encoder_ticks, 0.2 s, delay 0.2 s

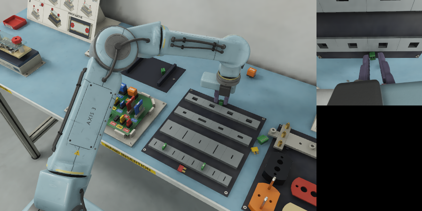R joints -16 54 -57 81 22 83 99, 635 -145 28, 0 0 -100, -20 98 0, 19. Torso joints 424. Camera 12 -327 703, 55 39 -74, 53 -84 -5
1871,2658,1405,2965,2293,2992,3177,19,424

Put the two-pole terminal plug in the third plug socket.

1869,2657,1404,2966,2294,2991,3177,0,424
